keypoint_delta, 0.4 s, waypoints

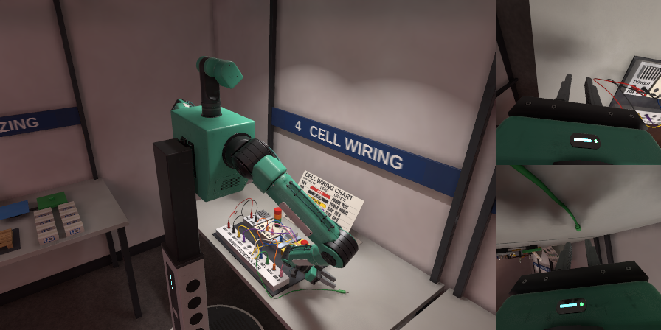R 351 1035 1066, 84 50 -21, 24 0 97, 27. L -64 897 1819, 0 100 0, 55 0 -83, 27. Base. Camera 1089, 0 42 91, 100 1 0

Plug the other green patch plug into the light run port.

R529525495502501502500501503 L500500500 B500500500
